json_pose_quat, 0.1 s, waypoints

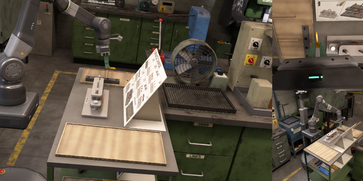R 514 207 140, 21 2 -98, 8 -100 0, 13. Base. Camera 540 -1416 737, 9 91 -41, 99 -3 13
{"arm": {"position": [0.514, 0.207, 0.140], "rotation": [0.004, -0.994, -0.042, -0.105], "gripper": 0.013}, "base": [0.000, 0.000, 0.000]}

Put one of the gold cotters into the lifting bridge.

{"arm": {"position": [0.461, 0.162, 0.151], "rotation": [0.001, -0.994, -0.023, -0.105], "gripper": 0.007}}
